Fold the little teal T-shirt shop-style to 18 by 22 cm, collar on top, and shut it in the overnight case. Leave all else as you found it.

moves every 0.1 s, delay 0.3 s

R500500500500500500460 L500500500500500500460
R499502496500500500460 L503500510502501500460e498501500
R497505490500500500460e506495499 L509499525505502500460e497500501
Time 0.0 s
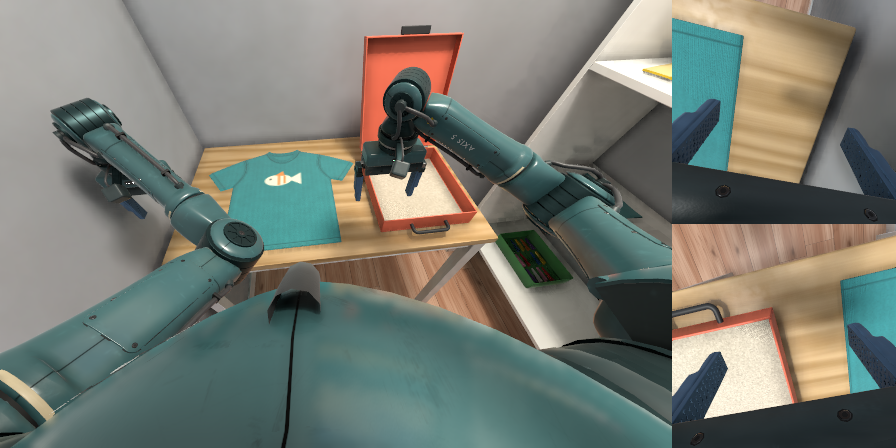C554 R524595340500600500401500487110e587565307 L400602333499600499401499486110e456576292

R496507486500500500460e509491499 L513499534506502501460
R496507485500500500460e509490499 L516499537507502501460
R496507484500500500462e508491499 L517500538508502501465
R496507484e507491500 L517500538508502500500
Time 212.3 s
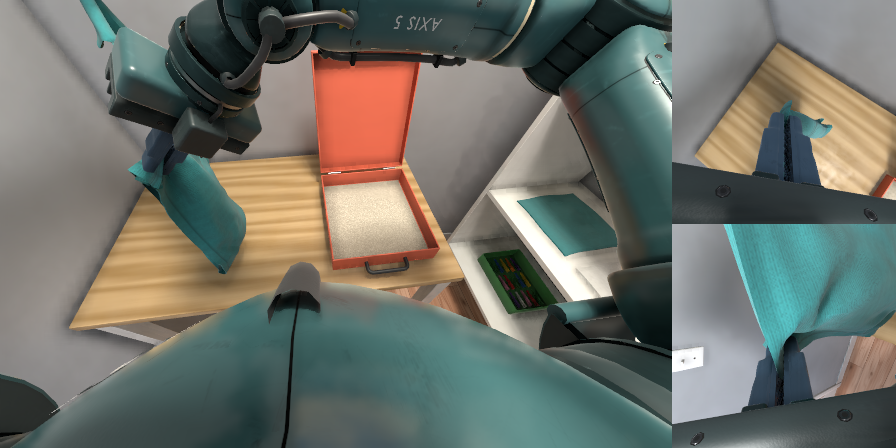C554 R443540301424565497557569545003e557513317 L407510362455583534583524551003e405490279

R491468488495504501500 L490498500496503506500
R494479492 L493498500498502504500
R498492497
hold
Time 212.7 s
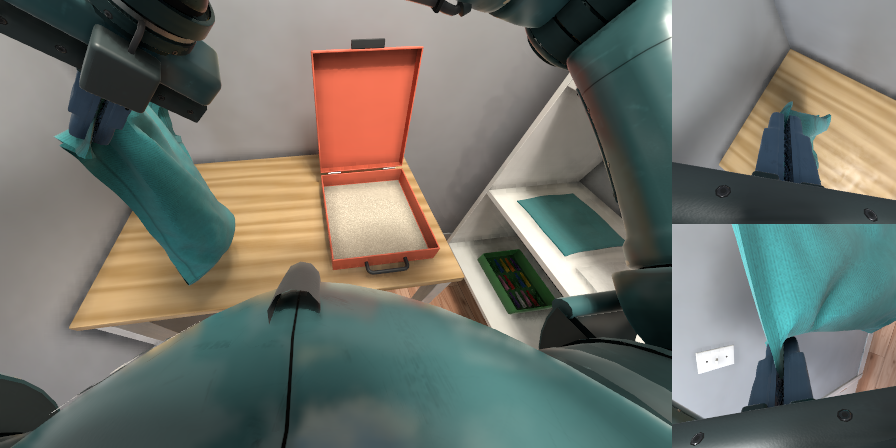C554 R439527296423564496558573535003e553505314 L402508362450581531583535544003e406490279

hold
R500500500
hold
hold
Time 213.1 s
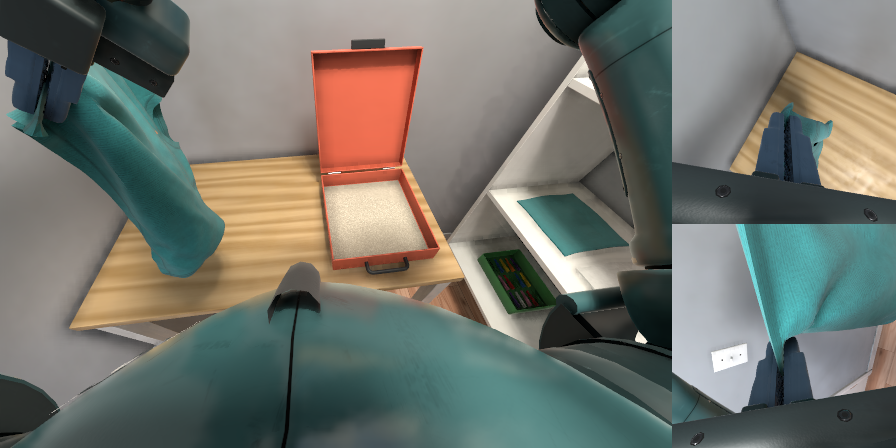C554 R438523295423563496559574533003e552504314 L401508362448580531582537543003e406490279

hold
hold
hold
hold
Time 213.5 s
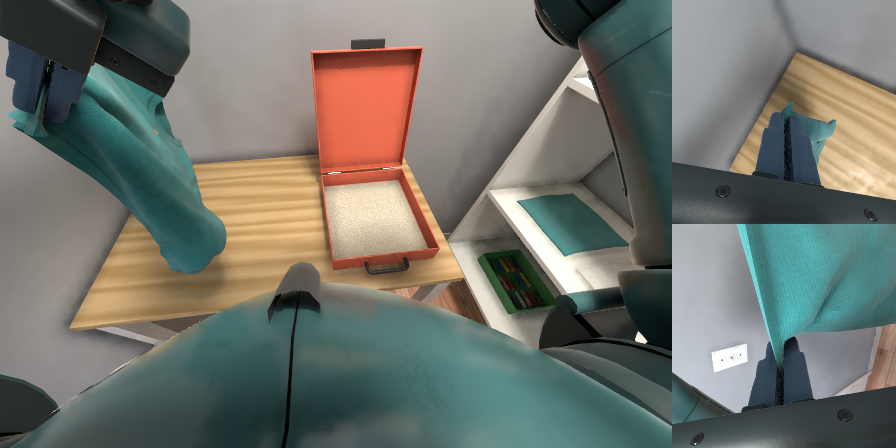C554 R438523295423563496558574534003e552504314 L401508362448580531582537543003e406490279

hold
hold
hold
hold
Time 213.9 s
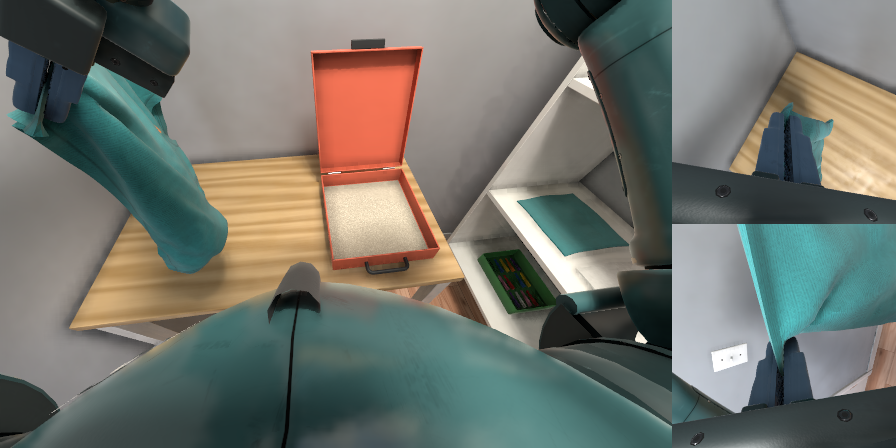C554 R438523295423563496558574534003e552504314 L401508362448580531582537543003e406490279

hold
hold
hold
hold
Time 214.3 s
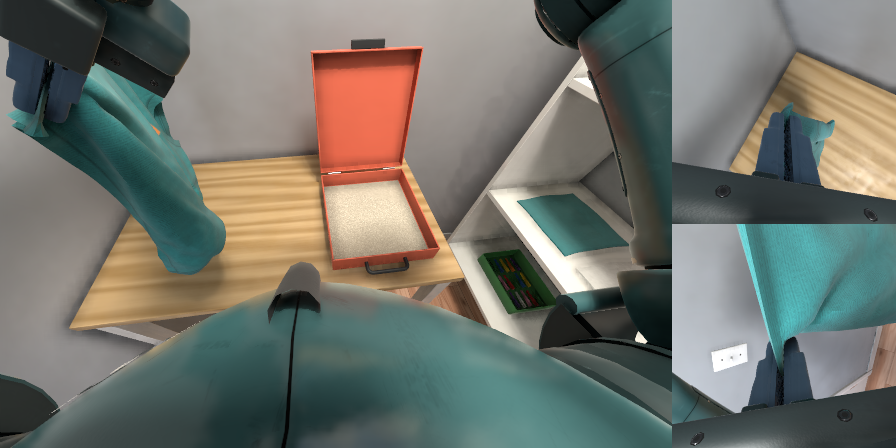C554 R438523295423563496558574534003e552504314 L401508362448580531582537543003e406490279

hold
hold
hold
hold
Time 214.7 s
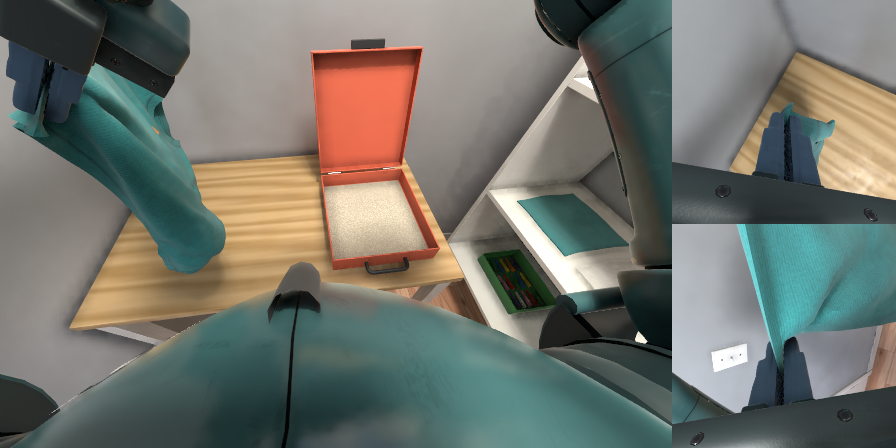C554 R438523295423563496558574534003e552504314 L401508362448580531582537543003e406490279

hold
hold
hold
hold
